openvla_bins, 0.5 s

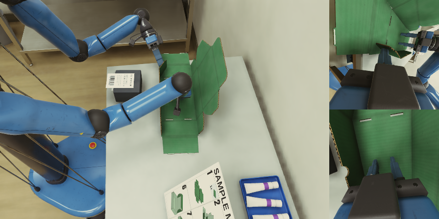R 51 -55 1117, -3 16 99, 100 -7 4, 35. L -17 -215 1189, 39 91 12, 2 12 -99, 0. Base. Camera 1827, 0 -52 -86

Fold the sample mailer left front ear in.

128 128 128 128 128 128 95 152 145 115 128 128 128 0 128 128 128
